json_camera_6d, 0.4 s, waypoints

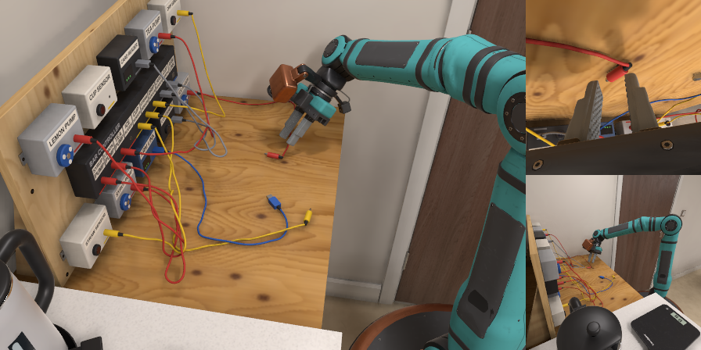R 62 -92 1181, -56 79 24, 50 56 -66, 24. Camera 738, -1 -76 -65
{"arm": {"position": [0.062, -0.092, 1.181], "rotation": [0.657, 0.256, 0.708, 0.499, 0.556, -0.664], "gripper": 0.024}}

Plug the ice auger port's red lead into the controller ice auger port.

{"arm": {"position": [0.044, -0.082, 1.178], "rotation": [0.532, 0.397, 0.748, 0.511, 0.554, -0.658], "gripper": 0.024}}
